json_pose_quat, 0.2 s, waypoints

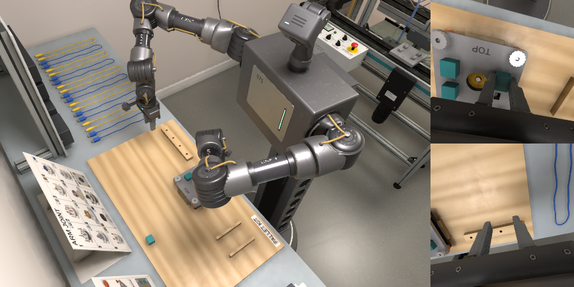R 421 -352 156, 0 0 -100, 12 -99 0, 38. L 309 -15 77, 0 0 -100, -13 99 0, 24. Base. Camera 715 571 1250, -35 -51 -79, -87 49 7
{"right": {"position": [0.421, -0.352, 0.156], "rotation": [0.001, 0.998, 0.061, 0.002], "gripper": 0.038}, "left": {"position": [0.309, -0.015, 0.077], "rotation": [0.001, 0.063, -0.998, 0.001], "gripper": 0.024}, "base": [0.000, 0.000, 0.000]}

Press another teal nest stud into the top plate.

{"right": {"rotation": [0.001, 0.998, 0.061, 0.001]}, "left": {"position": [0.309, -0.016, 0.071], "gripper": 0.000}}
